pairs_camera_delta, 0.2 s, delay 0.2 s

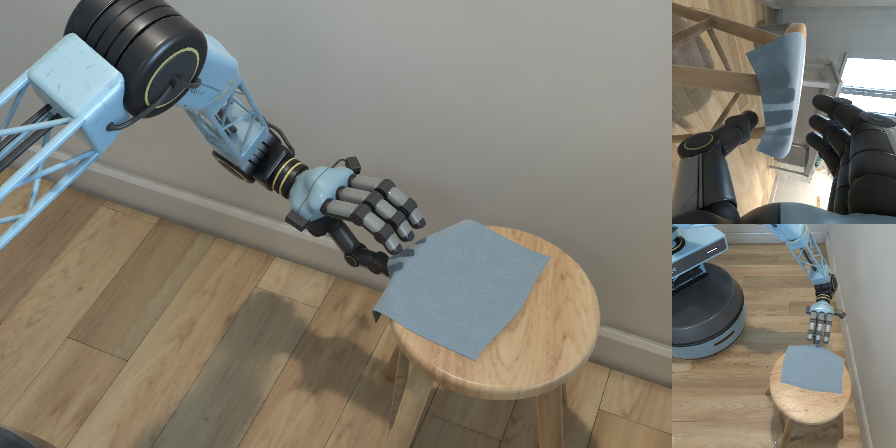R 84 36 1374, 80 55 -25, 14 -58 -80, 69, tips 0 -48 176, 30 45 178, 0 45 178, -30 45 178. Camera 1480, -3 -68 -73

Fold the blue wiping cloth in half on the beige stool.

position x=+4 y=+1 z=-2 grip=+1 thumb thumb_x=+0 thumb_y=+0 thumb_z=+0 index index_x=+0 index_y=+0 index_z=+0 middle middle_x=+0 middle_y=+0 middle_z=+0 ring ring_x=+0 ring_y=+1 ring_z=+0
